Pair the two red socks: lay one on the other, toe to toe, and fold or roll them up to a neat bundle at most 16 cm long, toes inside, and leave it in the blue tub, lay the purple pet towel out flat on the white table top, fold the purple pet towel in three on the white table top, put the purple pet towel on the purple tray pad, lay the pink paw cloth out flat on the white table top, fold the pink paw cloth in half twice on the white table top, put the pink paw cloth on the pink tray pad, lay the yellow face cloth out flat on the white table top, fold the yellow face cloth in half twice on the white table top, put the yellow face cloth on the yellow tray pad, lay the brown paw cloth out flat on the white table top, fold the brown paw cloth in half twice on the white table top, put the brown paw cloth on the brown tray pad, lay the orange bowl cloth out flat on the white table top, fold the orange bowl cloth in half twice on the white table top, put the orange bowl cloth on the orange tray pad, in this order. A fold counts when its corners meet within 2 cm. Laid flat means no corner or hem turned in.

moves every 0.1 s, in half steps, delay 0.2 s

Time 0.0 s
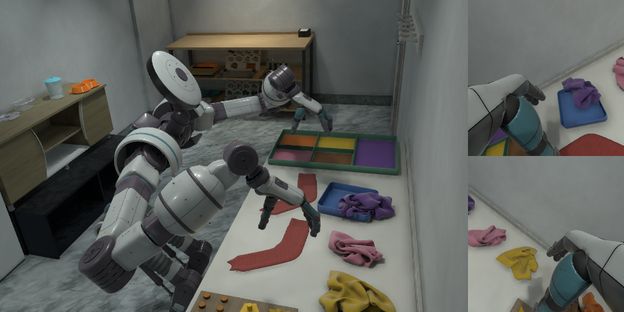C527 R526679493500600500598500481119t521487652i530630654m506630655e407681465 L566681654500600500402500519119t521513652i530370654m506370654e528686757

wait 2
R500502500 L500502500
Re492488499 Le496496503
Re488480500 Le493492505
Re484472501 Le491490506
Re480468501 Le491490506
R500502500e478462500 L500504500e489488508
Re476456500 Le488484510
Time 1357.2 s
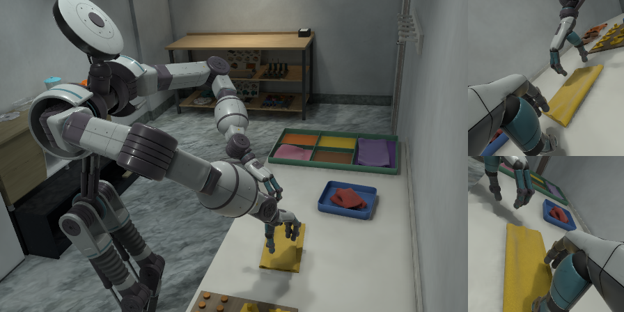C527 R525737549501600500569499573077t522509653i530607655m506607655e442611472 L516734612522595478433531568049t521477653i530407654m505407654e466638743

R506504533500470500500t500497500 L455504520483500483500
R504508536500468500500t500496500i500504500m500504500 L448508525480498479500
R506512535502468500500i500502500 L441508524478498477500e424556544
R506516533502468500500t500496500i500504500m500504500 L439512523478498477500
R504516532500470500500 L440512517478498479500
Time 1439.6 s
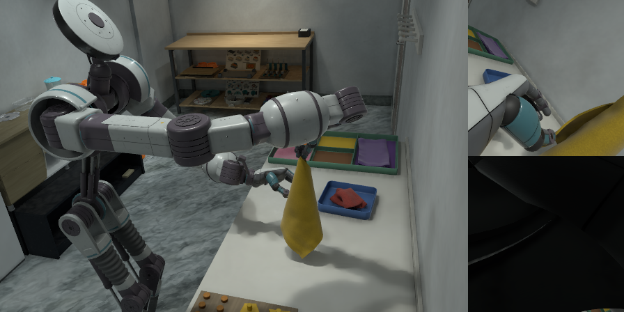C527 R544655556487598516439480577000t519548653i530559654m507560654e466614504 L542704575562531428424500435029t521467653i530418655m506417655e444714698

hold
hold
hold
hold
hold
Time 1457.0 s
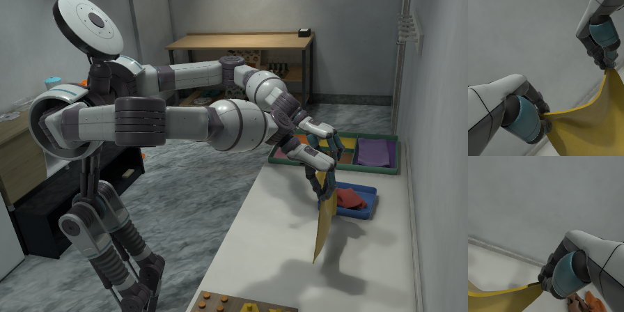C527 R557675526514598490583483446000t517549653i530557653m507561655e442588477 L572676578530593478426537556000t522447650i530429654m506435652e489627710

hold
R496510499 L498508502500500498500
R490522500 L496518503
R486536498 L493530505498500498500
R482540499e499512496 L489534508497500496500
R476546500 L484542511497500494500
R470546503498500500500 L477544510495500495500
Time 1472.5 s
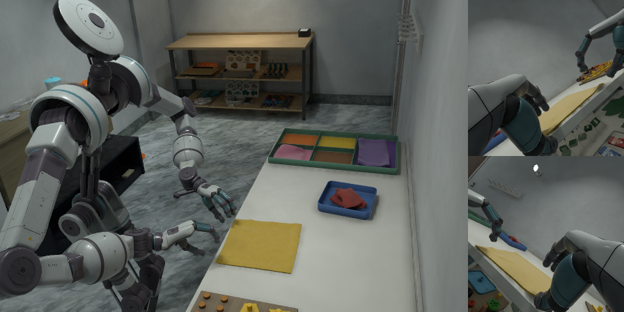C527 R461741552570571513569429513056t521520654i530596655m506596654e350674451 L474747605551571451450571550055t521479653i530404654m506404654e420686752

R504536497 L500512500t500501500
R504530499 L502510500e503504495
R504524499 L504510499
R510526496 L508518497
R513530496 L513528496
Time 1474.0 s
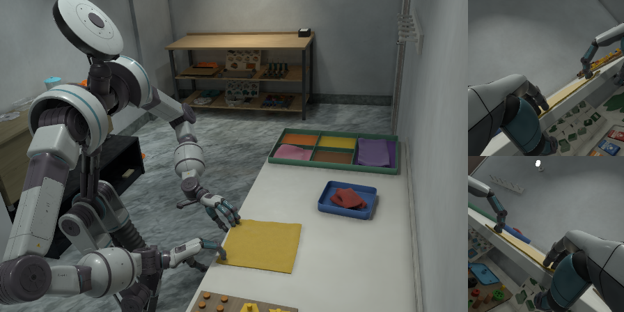C527 R465757551570570513569429513058t521520654i530597655m506598655e352683456 L477757604552570452449571548057t521480653i530403654m506403654e420692748

R492504503m501498500e504496497 L496504501i499502500e506496501
R490504502i500498500 L494504501
R490504502i500497500m501497500 L492504501m500503500
R488504502 L492504501i500503501m500504500
R489504504i500496499m500496499 L492504503i501504501
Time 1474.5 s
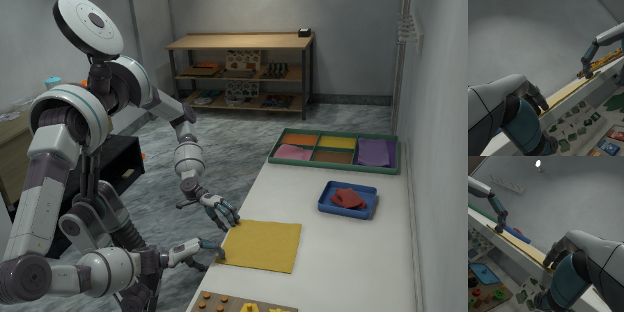C527 R463757551570570513569429513059t521519654i530598655m506598655e352683456 L476757605552570452449571548058t521480653i529402654m506402655e420692748

R489504504m500495499 L492504503
R489504504i500495500 L492504503m500505499
R486504502i500496500m500495499 L490504504i500505499
R486504502 L490504502i500505499m500506499
R488504502i500495499m499495499 L492504501i500505499
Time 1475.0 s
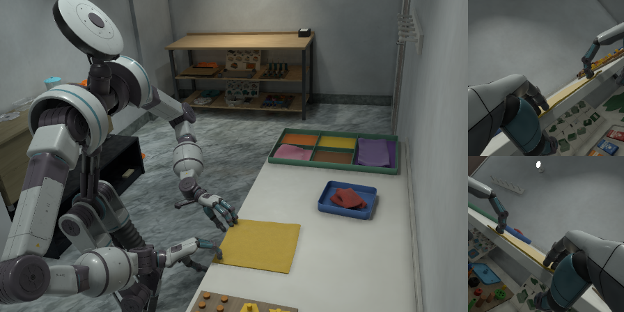C527 R460757552570570513569429513058t521519654i530597655m506598655e351683456 L474757605552570452449571548058t521480653i530403655m506402655e419692749

R490504504 L494506501
R490504502m500495500 L494506503
Ri500496500
R496504501
Rm500495499 L498504500
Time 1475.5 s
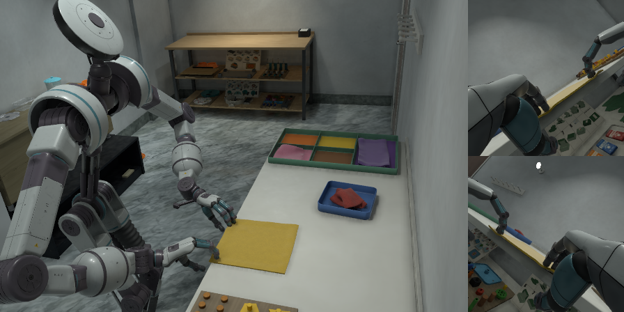C527 R458757552570570513569429513056t521519654i530596654m506596655e350682456 L473757606552570452449571548056t521480653i530405655m505403655e419692749

hold
R498502500i500497500 L498500500m501505499
R498498500 L498496500i500501499
R498492498i500498500 L498492500
R498490498m501498500 L500490500i500499500
R498488500 L500488500i500497501
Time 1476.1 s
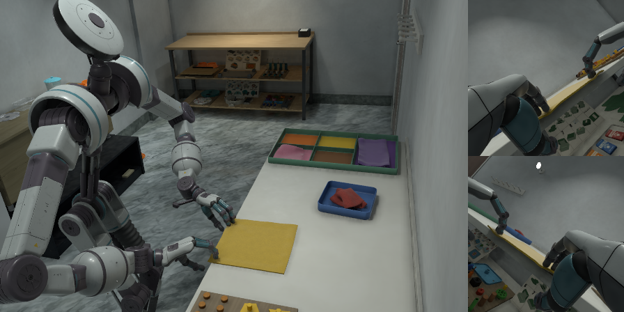C527 R458756553570570513569429513054t521519654i530594655m506593654e349682455 L473756606552571452448571548053t521480653i530407654m506406654e419691750

R498488502i500502500m500502500 L498488500m500498500
R500492500i500503500m500503500 L498492500m499496500
Rm500503500 Lm499496501
hold
hold
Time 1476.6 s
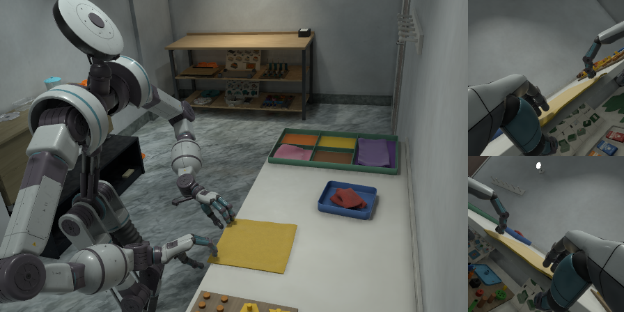C527 R458754553570571513569429513056t521520654i530596655m506595654e349680455 L472754606552571452448571548056t521480653i530404655m506404654e419690750

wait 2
R504498497t500503499i500497500m500498500 L504498499t500499500i500501500
R507496495t501507499i500496500m500499500 L510496496t501493499i500505499m500503499
R517498493t500502500i500499500 L517498495t500498500i500502500m500502500
R523502494t500502500i500498500m500499500 L523502494t500496500i500503500
R525502494t500499500i501500500 L527502491t501489499i500507499m500504499
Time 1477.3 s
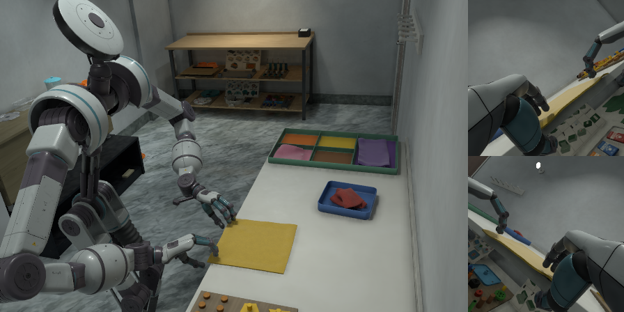C527 R459753552570571513569429513050t522524653i530593655m506595654e350680454 L474753605552571452448571548050t522476653i530407654m505405654e419690750

R523500494t500501500i500499500 L525500492t500499500i500502500m500503500
R513498496t500503500i500497500m500496500 L514498498t500500501i500501500m500501500
R504498497t500505500i499496500m500499500 L504498501t500495500i500505500m500503500
R497496496t500501500i500499500 L501496504t500499500i500502500m500502500e507492503
R497492496t500502500i500497500m500498500 L499494504t500496500i500504500m500505500
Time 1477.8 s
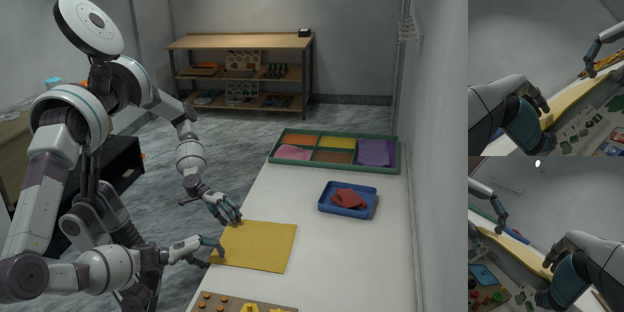C527 R464753550569571513569429513045t522526653i530591655m506592654e351680454 L479753604552571452448571548043t522473653i530411654m505408654e421691749

R498492498t500503500i500495500m500495500 L499492504t499498500i500503500m500504500
R496492499t500505500i500494500m500492500 L496492503m500506500
R496492499t500508500i500495500m500490500 L498490502t500497500i500504500
R496490499t500505500i500494500m500490500 L498490502t500495500i500503500m500505500
R498492498t500506500m500496500 L498490502t500497500i500503500m500504500
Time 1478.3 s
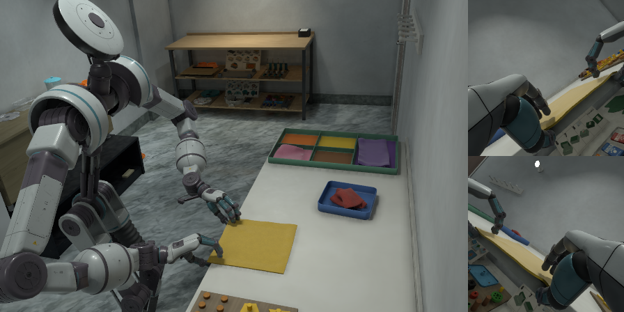C527 R463751550569571513569429513033t522531653i530584655m506584654e351679454 L479751605552571452448571548031t521468653i530417654m506416654e422689750

R497492496i500494500m499496500 L497492505t500496500i500505500m500506500
R498492498t500507500i500495500m499496500 L499494504t500494500i500507500
R500494498t500504500i500495500 L502496502t500497500i500504500m500505500
R504496497t500504500i500495500m500495500e508492497 L506496501t500497500i500504500m500505500
R507498495t499504500i500495500m500495500 L508498501t500497500i500504500
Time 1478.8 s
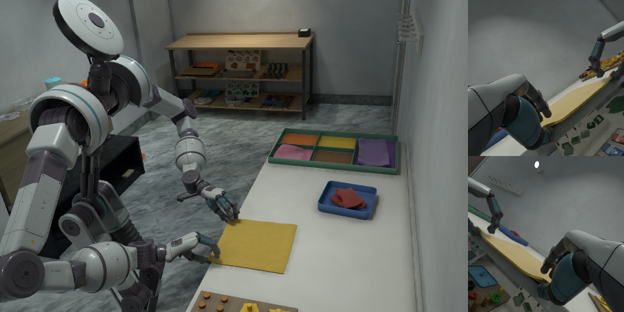C527 R462749549569571513569429513016t522540653i530576655m505576654e350677453 L479749606552571452448571548017t522461653i530424654m506423654e422688751

Rt499500500i500495500m500495500 Lm500505500
R506502497i500495500m500495500 L502502500t500496500i500504500m500505500
Rt498500499i500494500m500495500 Lt500496500i500504500m500505500
Ri500494500m500495500 Lt500496500i500504500m500505500
Ri500494500m500495500 Lt499496500i500505500m500505500
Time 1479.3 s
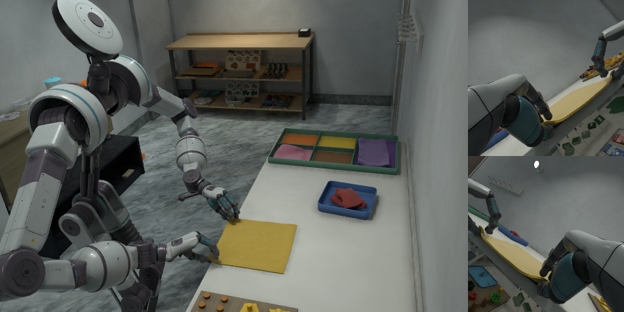C527 R463749549569571514570429513011t523538654i530570655m505569654e351676452 L480749606552571452448571548008t522457653i530429654m506430654e422687751

Ri500494499m500495500 Lt499501500i500505500m500505500
Ri500495499m500495500 Li500505500m500505500
Rt499508498i500495498m501498499 Li500505500m500505500
Rt498509498 Lt500493498i500503498m500501499
Ri500497499 Lt502480494i499510495m501504497
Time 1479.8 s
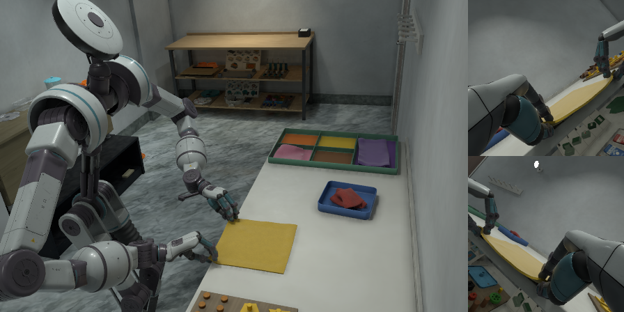C527 R463749549569571514570429513003t523538653i530561654m506562654e351676452 L480749606552571452448571548000t521457653i530436655m506438655e422687751

Lt503469489i499517492m501508495
R506500497 Lt503474491i499515494m501507497
Lt502479492i499513495m500506497
Rm500499500 Lt502478492m501507497
Lt502483494i498510496m500505498
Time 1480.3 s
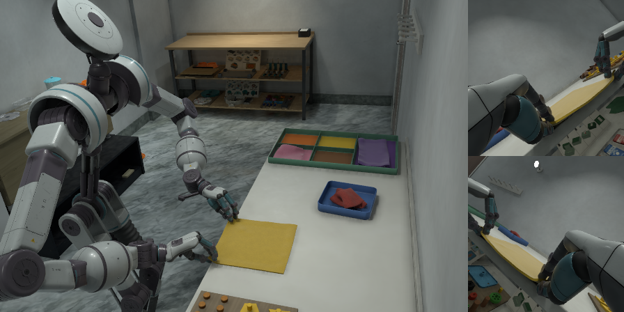C527 R463749549569571514570430513002t524539653i530560654m506562654e351676452 L480749606552571452448571548000t521454653i531438654m506438654e422687751

Lt501485495i498508497m501504498
L502500500
R508494497500500500500i500497499 L504494499500500502500
R511486496501500504500 L510486496501500504500
R521476492501500508500t498509498 L517476495503500508500
R529470491502500512500 L523470494504500513500
R541466489504500513500t497513497 L531468493505500517500
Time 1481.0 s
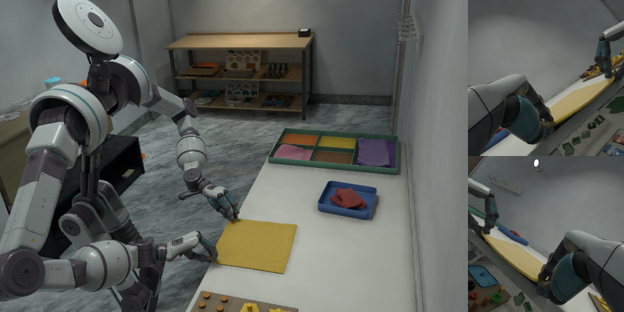C527 R463747549567573514572431513003t524537654i530559654m506561654e352674451 L481747605551572452447570549000t521454653i530437654m506438654e424686751

R541470489505498519500t499510498i499496499m500499500 L537468491505500519500t502484495i499510496m500505498e549466500
R541466489506500521500i499495498 L541468491506500521500
R541464489506500523500t500511497m500498499 L541466491506500525500t502480493i499512495m500506497
R541466489506500525500t500511497i500493497m500497499 L541466491509502527500t503477492i500514494m501507497
R541466489509500527500t500512497i500492497 L543466490509502527500t504474490i500516493m501508496
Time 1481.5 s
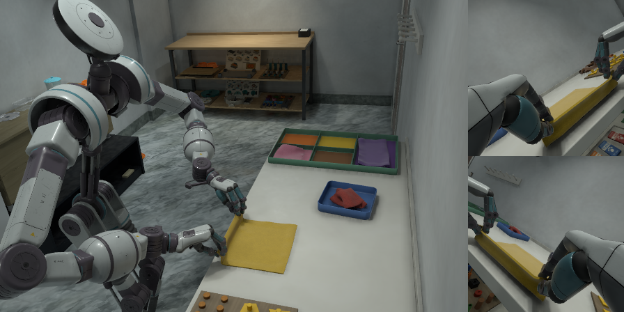C527 R473739546555582517582443510000t522541653i530561654m506561654e358667448 L489739603538581456436557551000t521454653i529437654m506438654e436677750

R543468488509500529500t501513497i499491497 L545468488509500529500t504471488i499518491m501509495
R545470488509500529500t501514496 L545470488509500529500t503468486i497520491m500510495
R547474488507498529500t501515495i499490496m500496498 L545474488509500529500t503468486i496519491
R545480488507498529500t501517495i500490496e557462492 L547478490509500529500e567436474
R547482490509500529500t501518494m500495498 L549480487509500529500i499520490
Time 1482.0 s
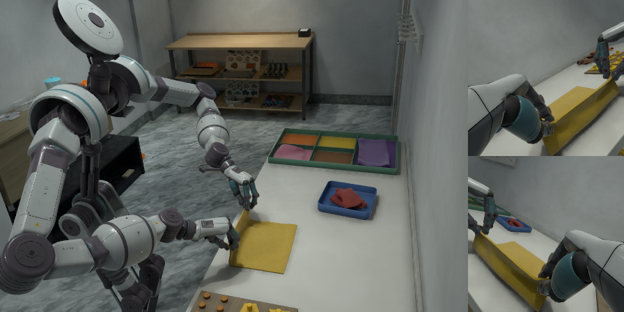C527 R483732543533591524593464506000t522541654i529560654m506560654e369659445 L500732601516591462425536555000t521453653i530438654m505439654e452664746

R551484487509500529500t501519494i499490496 L553484487509500529500t504467486
R551488487507500529500t501520494 L553488489509500529500
R551490487507500527500t502521493i499489495 L553490489509500529500e558440459
R551496489509500527500t502522493m501495497 L551496489509500527500
R551500489508500525500t502523492i499488495 L551500487506500525500
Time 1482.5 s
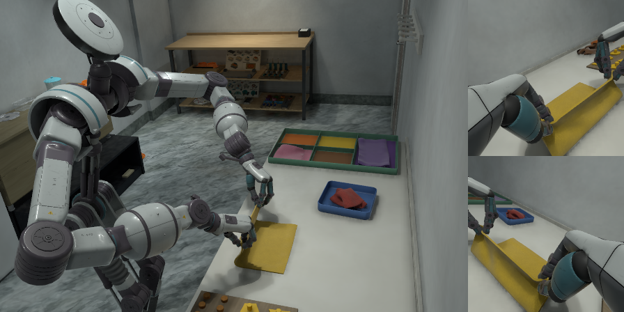C527 R495728541509595530599488505000t521541654i529559654m506559654e385651445 L512728598492595469419512557000t521453653i530438654m504440653e468649737

R551506487506500523500t502524492i498488495e559486514 L551506487506500523500e544462452
R549510487506500523500t502524492i498486494m500494497 L551510489508498523500
R549514487506500521500t503525492i500485494 L551514487508498521500
R547518488506500521500t503526491i501484493 L547518488506500521500
R547520488505500519500t504527490m501493496 L547520488505500519500
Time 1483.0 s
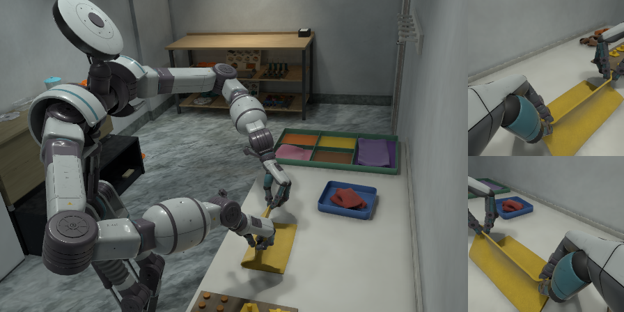C527 R508730538489592537599510505000t520542653i527560654m506559654e400649449 L524729595471592475418490557000t521453653i530438654m504440653e479640724

R543524488503500518500t503528490 L545522488505500517500e528504450
R536528488503502516500i494489495 L537528490505500515500
R530530489504502513500t503525491i494492496m501494496e538508522 L533530492504500513500t504471488i499519492
R523526492504500511500t502518494i495495498m501496498 L523526494506500511500
R515522495502500510500t503521493i496491496m501495497 L516522497504500510500
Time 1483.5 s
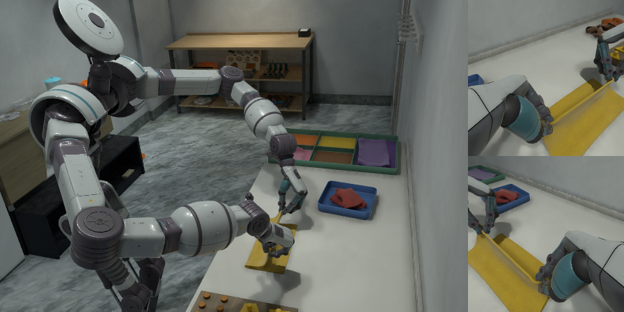C527 R518736535474587541596527506000t521543653i534556653m505559654e412652455 L535735592456587479422474556000t521453653i530438654m504440653e486643712

R506516497t504524492i497488495m502494497 L508516499t504470488
hold
Lt505467486i500521490m502509495
Rt505526490i500484493m500492496
Rt506529489i501482492
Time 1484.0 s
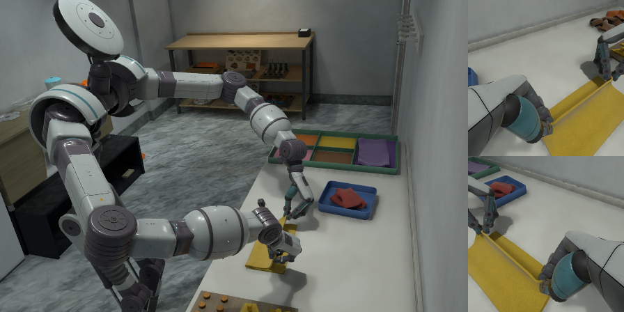C527 R521740534469585542595532506000t519544653i528559654m506560654e415653457 L538739591451585481423468556000t520453653i529438654m504441653e487645708

Rt506532487i500480491m501490495
Ri498481491
R500496500 L500496502
R500490498 L498490502
R500484498 L500486500
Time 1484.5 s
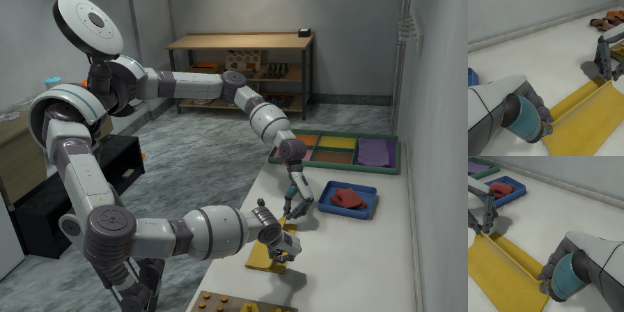C527 R521740534469585542595532506000t519544653i530558653m508559654e415653457 L538739591451585481423468556000t520453653i529439654m504441653e487645708

R500484500500498498500 L502486500500500498500
R502490500 L504490499
R506498497500500500500 L506498499500500500500
R510508496500500502500 L508508499500500502500
R511516496503500504500 L510516498503500504500
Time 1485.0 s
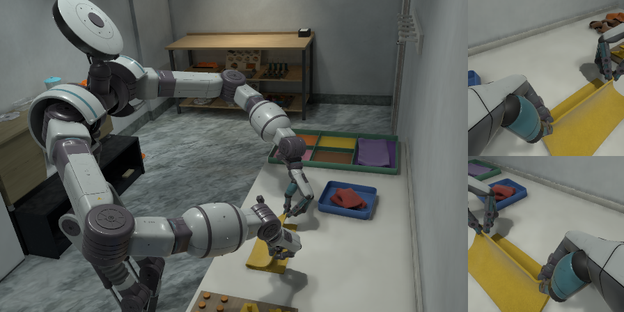C527 R521737534469585542595531506000t520544653i530558653m508560654e415652457 L538736591452585481423469556000t520453653i529439654m504441653e487644708

R511520496503500506500 L512518498503500506500
R511518496 L511518496501500506500t504470488i500519492m503507497
R510516498501500504500 L510518498501500504500t505468487i499520491m503508496
R506514497501500504500 L508516499501500504500t505467486i500521490
R506512497501500504500t505529489i498484492m499492495 L506512499t505466486i500521490m501509495
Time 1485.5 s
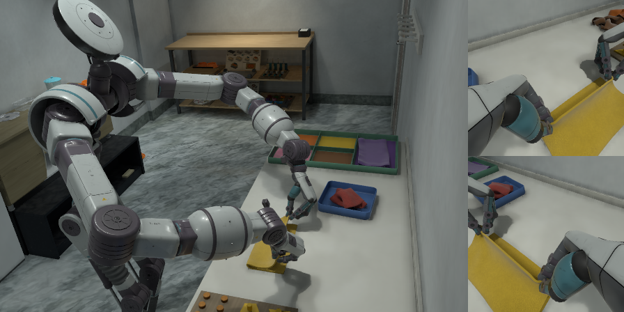C527 R524741533467584543594534506000t520544653i530558653m508560654e418655460 L540740590448584482424465555000t520453653i528438654m505441654e488647704

R504510499t504525491i498486494m499493496 L504510499500500502500t503472489i498516493m501507496
R502506500t504523492i498487494 L504508501t502478492i498513494m501505497
Rt503516495i498491496m499496497 Lt502483494i500510496m501504498
Ri498492497m499496498 Lm501504498
Rt504518494i500489495m500495497 Lt502480493i501513495m501505497
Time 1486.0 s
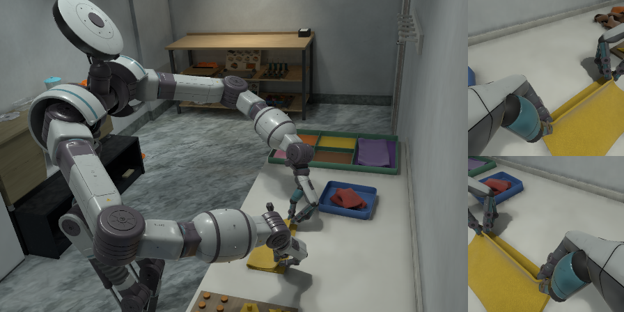C527 R525743533465583544593536507000t519544653i530560654m507560654e420656461 L542743590447583482425464555000t520453653i527438655m506440654e488649702

Rt503517495i499490496m500495498 Lt501481494i499512496m501505498
R500502500t503515495 Lt501483495i499511496
R502502500 Lt501483494
R504504499500500502500 L502502502t501482494
R506504501 L502504502500500502500
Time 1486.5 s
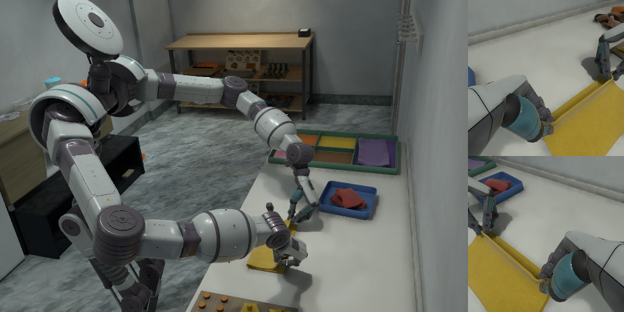C527 R525743533465583544593536506000t519544653i530560654m505560654e420656461 L542743590447583482425464555000t522454654i531439655m506440654e488649702

R506506501 L502506502i498510496
R506508501500498502500 L504508501502500502500
R506508499 L507508503
R504508499500500502500 L504510501500500502500
R502508500 L502510502e501500496
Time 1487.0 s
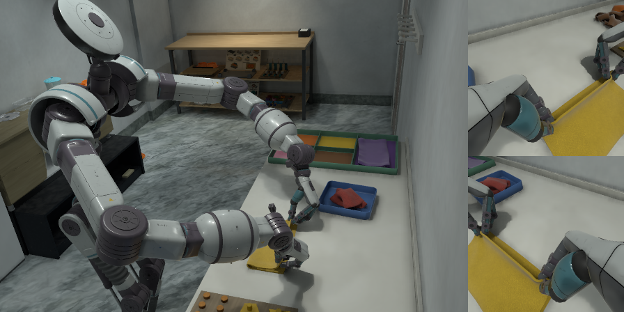C527 R526745533463582544592538507000t519543653i530560654m505560654e422657463 L542744590446582483425462555000t522454654i530438655m506440654e488650701

R502508502 L502508502t501481494
R502506500 Lt502478492i499514494m501505497
L500504502t501482494i499512496
Li499511496m500504498
R500500500
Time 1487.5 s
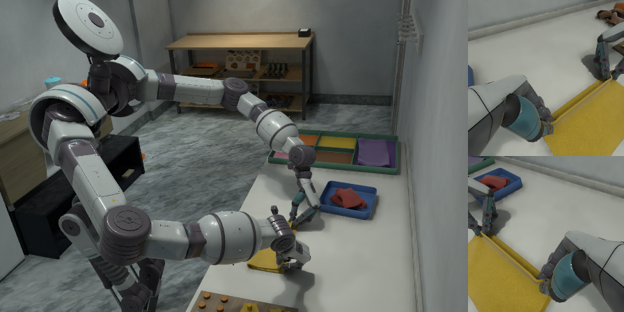C527 R527747533463582544592538507000t519543653i530560654m505560654e422658463 L543746591445582483426462555000t522453654i530438655m506440654e489651700

hold
Rm501496498
Rt503514496i500494497m501498498 Lt501485495i499508497m501502498
Rt503508498i500502500m500504500 L500498500t500493497i500500499m501496499
R500498498t502503500i500512502m500510501 Lt500500499i500490501m500490500
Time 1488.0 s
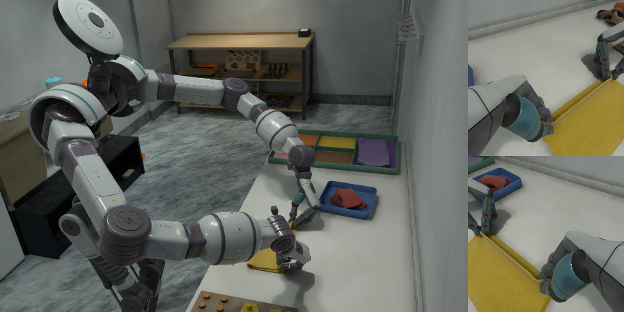C527 R527747534463582544592538507000t519543653i530560654m506560654e422658463 L543747591445582483426462555000t522453654i530438655m505440654e489651700

Rt502501500i500510500m500510501 Lt500501499i500494499m500490500
R500498500i500508499m500509500 Li500490499m500491501
Rm500504500 Lt500502500i500492499m500496501
Ri500501500m500501500 Lt500501500i500495500m500499500
Rt500498500i500501500m500501500 Lt500502500i500499500m500499500
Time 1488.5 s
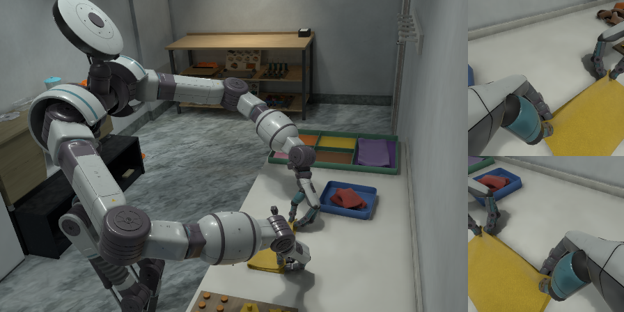C527 R527747533463582544592538507007t521545653i530572654m506572654e422658463 L543746591445582483426462555007t521455653i530428654m506428654e489651700

Rt500496500i500502500m500502500 L502498500t500503500i500500501m500498500
R502498500t500498500i500501500m500501500 L502496500t500502500i500501500m500499500
R502496500t500496500i500503500m500504500 L502496500t500504500i500497500m500496500
R504494499t500498500i500501500m500502500 L504496499t500501500i499500500m500499500
R506496499t500495500i500504500m500505500 L506496499t500504500i500496500m500496500
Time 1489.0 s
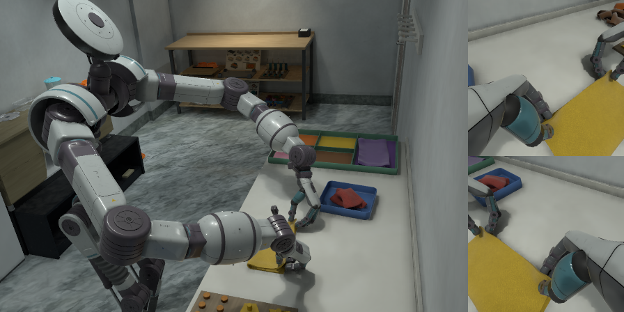C527 R527746533463582544592538507011t521542653i530574654m506574654e422658463 L543746591445582483426462555012t521458653i530426654m506426654e489650700

R508496497t500496500i500504500m500504500 L508496497t500504500i500496500m500496500
R508498497 L508498499
R510498496e506494501 L510498498
R511498496 L512498498
R513498494 L514498498
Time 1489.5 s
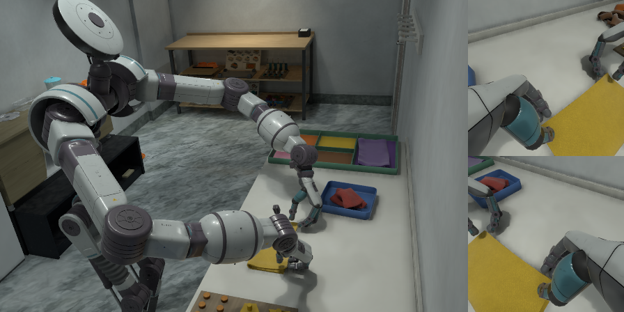C527 R529745533463582544592538507022t521537653i530579654m506579654e424657464 L545745590445582483426462555022t521463653i530421654m506421654e489651699

R517496493 L518496497
R519496493 L518496497
R519494493 L520494497
R519492491 L522492496
R519486491 L522488498
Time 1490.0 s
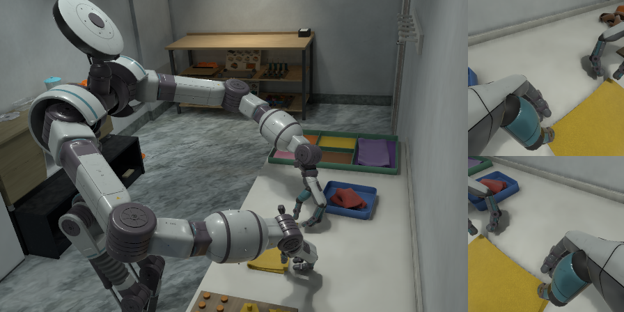C527 R533744531463582544592538507022t521537653i530579654m506579654e426657466 L550744590445582482426462555022t521463653i530421654m506421654e490651696

R518484489t500498500i500501500m500501500 L520484500
R514476487i500502500m500502500 L519476503t500502500i500498500m500498500
R510468486 L515468505e504478501
R506474487 L509472506
hold
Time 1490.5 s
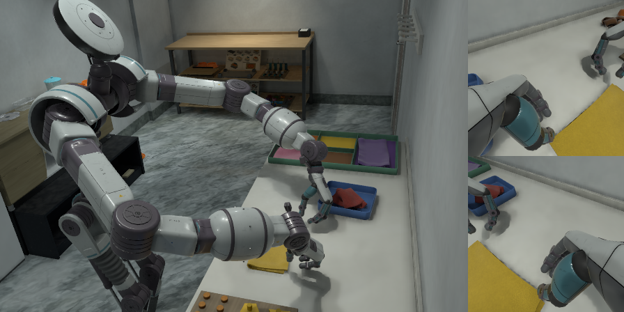C527 R537740528463582544592538507024t521536653i530580654m506581654e428656467 L555740590445582482426462555024t521464653i530420654m506420654e491650694

hold
R500500500
R502496500
hold
R498500502500498498500t500498500i500501500m500501500 L498498502500500498500t500501500m500499500
